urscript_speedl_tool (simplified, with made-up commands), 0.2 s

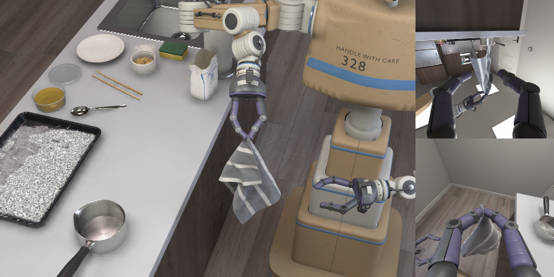R 72 1010 1025, -5 47 -88, -100 0 6, 0, tips 0 -11 148, 0 4 148. L 289 1268 1036, -100 0 -9, 9 0 -100, 49, tips 0 33 146, 0 -33 147. Camera 2239, -2 71 71, 100 2 0

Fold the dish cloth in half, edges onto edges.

right: speedl(in_tool([0.000, 0.000, 0.000, 0.00, 0.00, 0.00]), a=5)
right: rq_move(255)
right: set_thumb([0.000, 0.000, 0.000])
right: set_index([0.000, 0.000, 0.000])
left: speedl(in_tool([0.000, 0.000, 0.000, 0.00, 0.00, 0.00]), a=5)
left: rq_move(154)
left: set_thumb([0.000, 0.000, 0.000])
left: set_index([0.000, 0.000, 0.000])
